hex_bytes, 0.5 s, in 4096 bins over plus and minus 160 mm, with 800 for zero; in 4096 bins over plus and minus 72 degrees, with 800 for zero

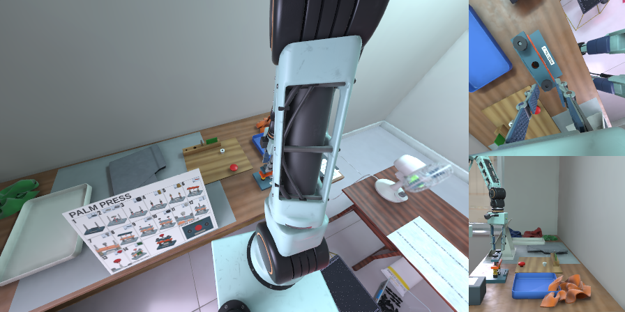R 151 579 424, -1 100 0, 14 0 -99, 41. Base. Camera 736, 0 78 63, 100 0 0

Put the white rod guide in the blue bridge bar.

5F25AE5E87FA7FE7C4B41800800800
